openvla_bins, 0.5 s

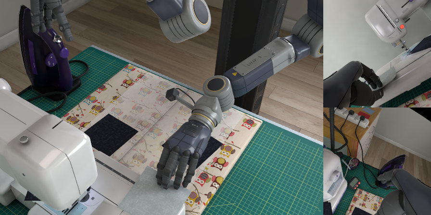R -233 -163 738, 2 89 45, -74 -29 61, 96, tips 15 -12 123, 21 106 124, 4 106 125, -13 107 122, -28 104 102. L 10 156 750, -32 94 14, 40 1 92, 6, tips 15 -42 124, 21 -60 125, 4 -65 125, -13 -47 122, -28 -49 110. Camera 711, -1 -72 -69

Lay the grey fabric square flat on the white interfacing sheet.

128 128 128 128 128 128 255 128 128 128 128 128 128 128 128 128 128 128 128 128 128 128 129 122 125 128 128 128 0 129 121 126 127 133 127 128 132 127 128 121 128 129 121 128
